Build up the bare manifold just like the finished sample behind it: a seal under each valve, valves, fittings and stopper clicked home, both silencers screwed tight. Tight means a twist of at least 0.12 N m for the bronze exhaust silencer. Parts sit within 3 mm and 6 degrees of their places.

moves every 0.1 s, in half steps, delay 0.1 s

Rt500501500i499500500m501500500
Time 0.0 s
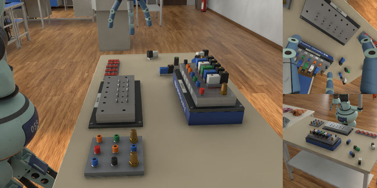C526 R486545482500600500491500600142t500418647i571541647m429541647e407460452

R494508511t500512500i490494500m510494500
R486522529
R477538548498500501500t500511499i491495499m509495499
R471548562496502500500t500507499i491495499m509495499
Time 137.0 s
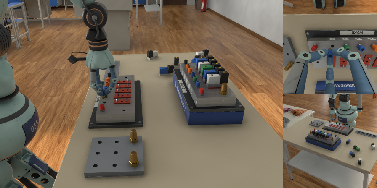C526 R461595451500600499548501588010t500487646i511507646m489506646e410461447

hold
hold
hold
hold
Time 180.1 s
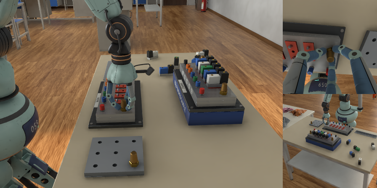C526 R480601439500600500460499408021t500482647i519505647m488513646e427470443

R504452477500482500500t500496500i502505499m493500500
R508460456500452500500i499503499m496498500
R508472447500430500500i499502500
R508484451500416500500i499501500m499499500
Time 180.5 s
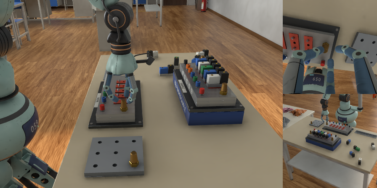C526 R481592433500600500476500403033t500475647i522511646m480514646e421466442

R507492458501410502500
R507496460501410502500
R507498460500410500500
R507498460500410500500
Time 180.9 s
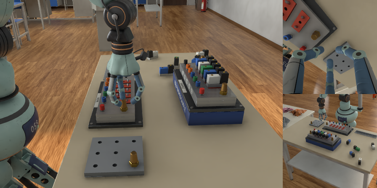C526 R482589424500600500540501408033t500475647i522512647m479512646e421467438

R506498461498410501500
R506500461498410501500
R507500460500410500500
R507500460500408500500
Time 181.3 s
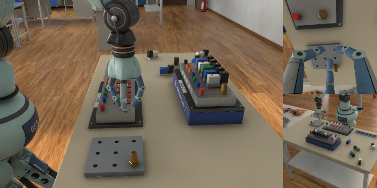C526 R484589415500600500589500455033t500475647i522512647m479512646e423468435

R506500461500410500500
R506500461500410500500
R508500462500410500500
R508500462500410500500
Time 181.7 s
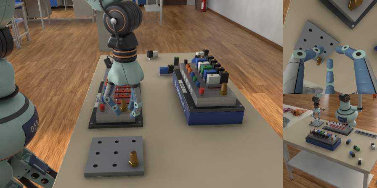C526 R485589406500600500598500522033t500475647i522512647m479512646e425469432

R506502461500408500500
R506502461500410500500
R506502461498412501500
R507504460500412500500
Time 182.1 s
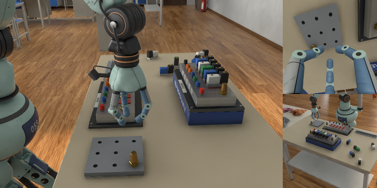C526 R487589397500600501561500579033t500475647i522512647m479512646e427472428

R507506460500408500500
R506508461499410498500
R507512458499412498500
R507520454500412500500
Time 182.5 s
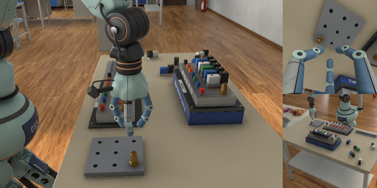C526 R488590389500600500497500600033t500475647i522512647m479512646e429474423

R507530460500430500500
R504544477500460500500
R501538491497484499500
R501518497
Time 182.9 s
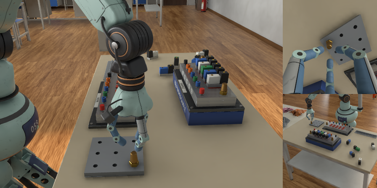C526 R490597381500600501449499586033t500475647i522512647m479512646e434480418

hold
R500500500500500500500
hold
hold
R498516501t500503499i497499499m502498499
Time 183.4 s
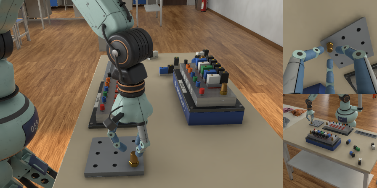C526 R490599380500600500447500585033t500475647i522512647m479512646e434481417

R497532499t500508497i490495496m509495496
R500534500t500503499i496498499m504498499
R500530500t500507497i490495496m509495496
R500518500t500496502i504502502m496502503
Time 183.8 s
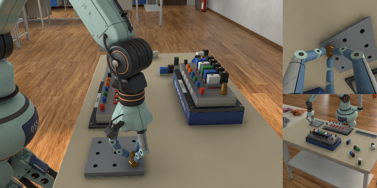C526 R490605380500600500448500585021t500480645i516509644m484509644e437483416

Rt500496502i505503502
R500500500i507504503
hold
Rt500505500i497498501m504498500
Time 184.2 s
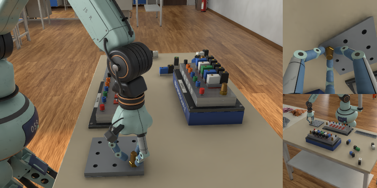C526 R490607380500600500448500585029t500477646i519511646m481511647e437484415

Rt500505500
Rt500505500i495497500m505497500
Rt500505500i495497500m505497500
Rt500505500i495497500m505497500
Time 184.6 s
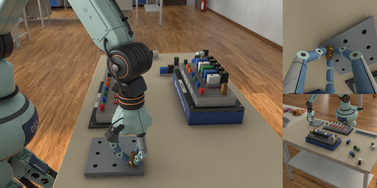C526 R490607380500600500448500585019t500482647i516509647m485509647e437484415

Rt500503500i495497500m505497500
R500498500i498499499m502498499
R500482500t500507497i491495495m509495495
R501462502t500512493i485491490m515491490
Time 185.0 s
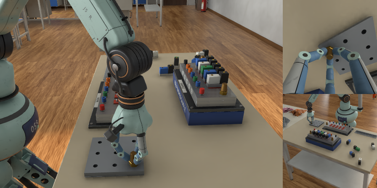C526 R490606380500600500448500585015t500484647i514508648m487508648e437484415

R499440513t500515492i482489488m519489488
R498428531
R494436559i483490489
R492454585
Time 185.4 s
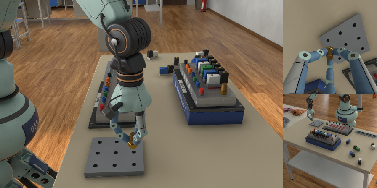C526 R489593385501600499448501585013t500485646i512507646m488507647e432477420

R491474599m517490489
R490488603
R490496608
R491498610
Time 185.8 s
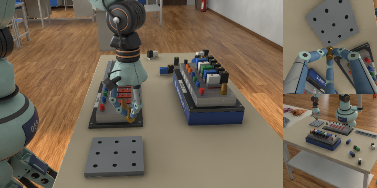C526 R487588407500600499448501585013t500485646i512507646m488507647e425470431

R490500608
R490500608
R489500606
R490500608
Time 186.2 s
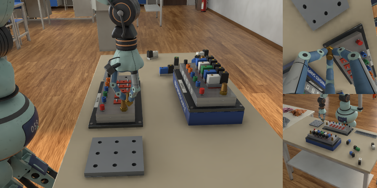C526 R485588431500600499448501585013t500485646i512507646m488507647e421467440

R490500608
R490500608
R491500605
R491500605
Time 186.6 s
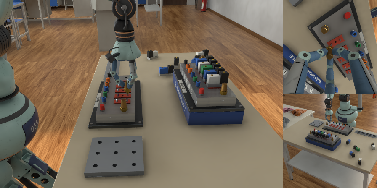C526 R482588455500600499448501585012t500485646i512507646m488507646e419466447

R490500608
R490502608
R492502607
R491500605
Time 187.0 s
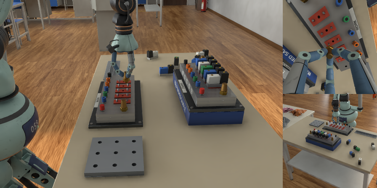C526 R480588479500600499448501585012t500485646i512507646m488507646e420466455

R491502605i484491491m517489489
R492508607
R492518596
R494528580
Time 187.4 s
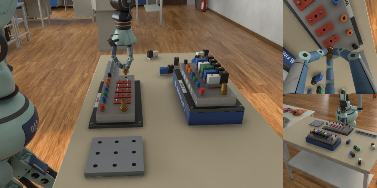C526 R478589502500600499448501585012t500485646i512507646m488507646e422470464

R497536551
R498538520
R500524504
R500508500
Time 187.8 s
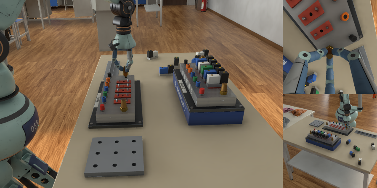C526 R477596511500600499448500585012t500485646i512507646m488507646e426475471

hold
hold
R501498502
R502496506
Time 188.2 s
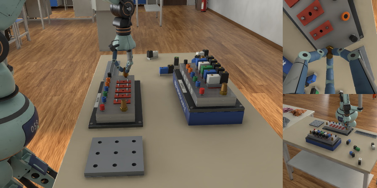C526 R477596511500600500448500585012t500485646i512507646m488507646e427475472

R502500506
R501506502
R500508500
R499510498
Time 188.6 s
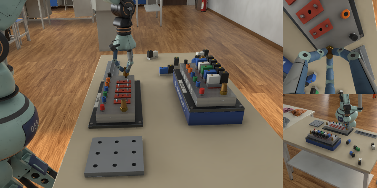C526 R477597512500600500448500585012t500485646i512507646m489507646e427475472

R499512498
R500512500500504500500m516489490
R500512500500528500500
R500512500500554500500
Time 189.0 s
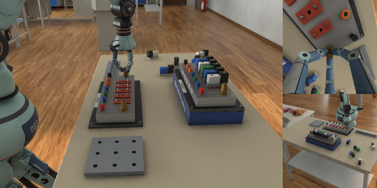C526 R477597512500600500451500587012t500485646i512506646m489507646e427475472

R500512500500580500500
R500512500498600501500
R500512500498608501500
R500512500500608500500i483493491m514488491
